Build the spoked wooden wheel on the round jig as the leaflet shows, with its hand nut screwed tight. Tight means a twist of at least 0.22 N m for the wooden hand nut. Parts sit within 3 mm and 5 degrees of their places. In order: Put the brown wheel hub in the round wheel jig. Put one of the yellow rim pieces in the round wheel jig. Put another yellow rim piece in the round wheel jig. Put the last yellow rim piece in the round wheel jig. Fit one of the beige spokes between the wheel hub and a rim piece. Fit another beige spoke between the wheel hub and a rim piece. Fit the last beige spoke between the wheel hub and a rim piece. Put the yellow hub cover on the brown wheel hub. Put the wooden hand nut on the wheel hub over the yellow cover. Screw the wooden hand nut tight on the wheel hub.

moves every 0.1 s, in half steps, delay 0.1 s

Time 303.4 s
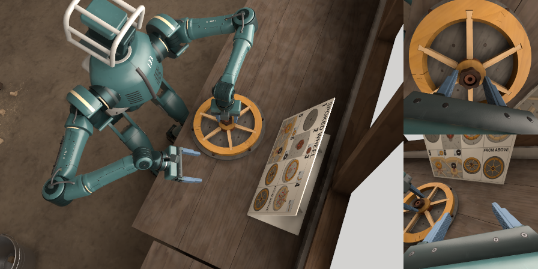C563 R462788356579561504504500400091e347760331 L486808413500600500599500485056e510747484

L500500500498414498500
L498500500498398500500
L500500500500394500500e496486497
L500500500500392500500
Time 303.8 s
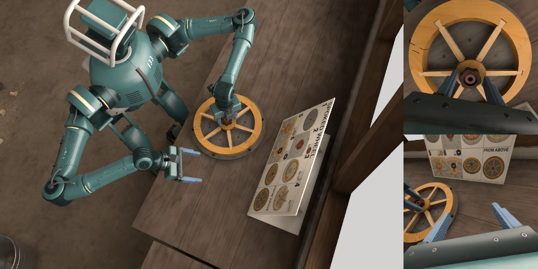C563 R462788356579561504504500400091e347760331 L486808413500600500589500545056e510747484

L500498500500392500500
L500498500498394500500
L500500500498392498500e496484499
L500500500500394500500
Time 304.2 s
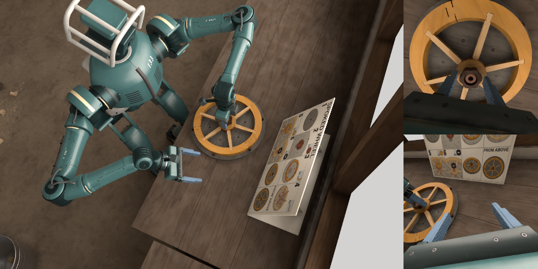C563 R462788356579561504504500400091e347760331 L486808413500600500529500596056e509744484

L500500500500394500500
L502500500500394500500e496486499
L500500500500392500500
L500498500498392500500
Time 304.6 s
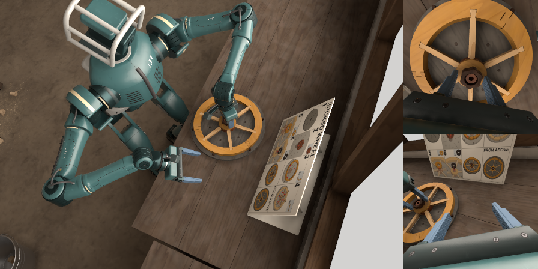C563 R462788356579561504504500400091e347760331 L486808413500600500451500587056e508741483

L500498500498394500500e494484499
L500500500500394500500
L500500498500394498500
L500500500500394500500
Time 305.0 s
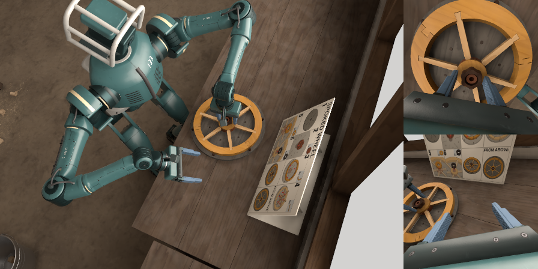C563 R462788356579561504504500400091e347760331 L486808413500600500403500525056e507738483

L500498500500394500500e492482499
L500498500500392500500
L500500500498394498500
L500500500500394498500e492480497
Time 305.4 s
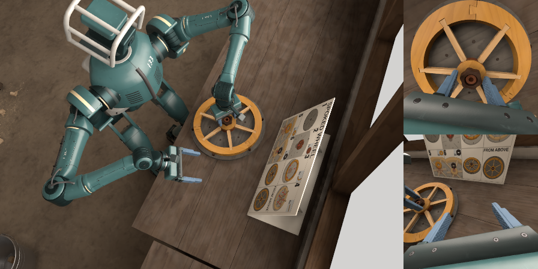C563 R462788356579561504504500400091e347760331 L486808412500600500415500447056e506735483

L500500500500392500500
L500500500500392500500
L500500500498394500500e488478496
L500498500498394500500
